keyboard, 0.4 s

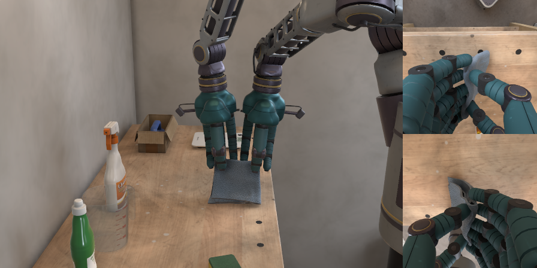R 62 579 1397, 11 99 -2, 8 1 100, 6, tips 0 -13 229, 37 9 232, 0 21 235, -37 11 232. L 167 579 1380, -10 100 -1, -9 -2 -100, 6, tips 0 13 230, 37 -8 232, 0 -21 236, -37 -12 233. Camera 699, 0 33 94, 100 0 0

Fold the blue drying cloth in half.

R> d5 f27 w57 k5 x6 L> d6 f27 w57 k5 j1 x6 thumb 0 -1 -1
